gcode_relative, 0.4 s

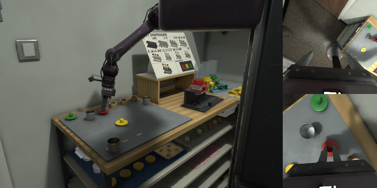R 547 -335 41, 21 13 -97, 54 -84 0, 17. L 520 202 457, 0 0 -100, 0 -100 0, 110. Base. Camera 27 487 411, 33 -90 -30, -94 -34 -1

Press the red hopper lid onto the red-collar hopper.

T1 G91 G1 X-59.7 Y-34.4 Z49.7 A-0.1 B-0.1 C4.7 S8.7
T2 G91 G1 X-0.3 Y-0.1 Z0.2
